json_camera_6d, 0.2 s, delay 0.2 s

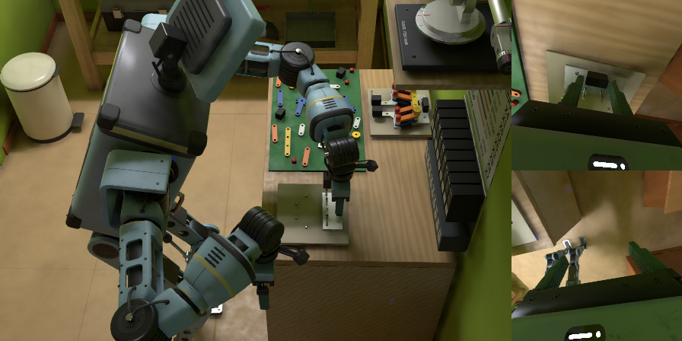R 23 252 1544, 5 64 76, -5 77 -64, 110. L 229 87 1875, 5 65 76, -5 76 -65, 47. Base. Camera 1563, -5 -64 -76
{"right": {"position": [0.023, 0.252, 1.544], "rotation": [0.997, 0.008, -0.073, -0.053, 0.765, -0.641], "gripper": 0.110}, "left": {"position": [0.229, 0.087, 1.875], "rotation": [0.998, 0.005, -0.070, -0.049, 0.762, -0.646], "gripper": 0.047}, "base": [0.000, 0.000, 0.000]}

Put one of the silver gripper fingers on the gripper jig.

{"right": {"position": [0.023, 0.252, 1.544], "rotation": [0.997, 0.008, -0.073, -0.053, 0.765, -0.642], "gripper": 0.110}, "left": {"position": [0.227, -0.006, 1.901], "rotation": [0.992, 0.055, -0.111, -0.114, 0.761, -0.639], "gripper": 0.027}, "base": [0.000, 0.000, 0.000]}
